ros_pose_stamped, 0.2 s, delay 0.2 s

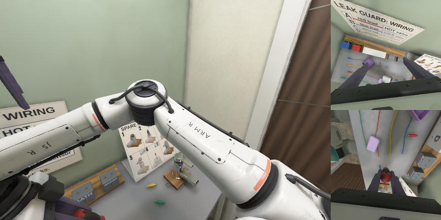R 414 -44 176, -3 -43 -90, 100 -7 0, 31. L 567 64 459, 31 -8 -95, 33 -93 18, 128. Base. Camera 136 -66 552, 66 -67 -33, -71 -70 0
right_pose: {position: {x: 0.4141, y: -0.0442, z: 0.1760}, orientation: {x: 0.712, y: 0.666, z: -0.163, w: 0.152}}
right_gripper: {position: 0.0312}
left_pose: {position: {x: 0.5674, y: 0.0637, z: 0.4585}, orientation: {x: 0.971, y: 0.180, z: 0.145, w: 0.068}}
left_gripper: {position: 0.1280}
base: {forward: 0.0000, left: 0.0000, turn_left: 0.000}

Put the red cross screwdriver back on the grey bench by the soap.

right_pose: {position: {x: 0.4153, y: -0.0092, z: 0.1237}, orientation: {x: 0.718, y: 0.671, z: -0.136, w: 0.127}}
right_gripper: {position: 0.0001}
left_pose: {position: {x: 0.5674, y: 0.0635, z: 0.4585}, orientation: {x: 0.971, y: 0.179, z: 0.145, w: 0.069}}
base: {forward: 0.0000, left: 0.0001, turn_left: 0.000}
